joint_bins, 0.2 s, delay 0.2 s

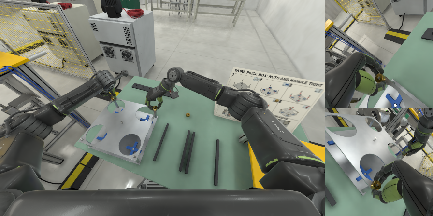R joints 72 17 -77 76 97 -65 -43, 488 43 105, -2 0 -100, -9 100 0, 20, tips 15 29 125, 24 64 126, 6 63 126, -10 40 66, -21 39 60. L joints 61 44 -64 94 32 -94 88, 568 303 105, 2 -1 -100, -69 -73 0, 19, tips 15 -29 124, 24 -63 126, 6 -64 126, -10 -40 66, -22 -39 60. Torso joints 429. Base. Head 0 52. Camera 102 1 591, 62 0 -79, 0 -100 0

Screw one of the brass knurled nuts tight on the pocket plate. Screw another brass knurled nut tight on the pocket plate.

131 133 118 153 72 132 230 7 129 133 127 128 126 128 128 125 127 128 128 127 129 127 127 127 146 126 125 166 183 46 1 129 124 126 128 131 127 127 131 127 128 128 127 128 129 127 129 128 128 128 128 128
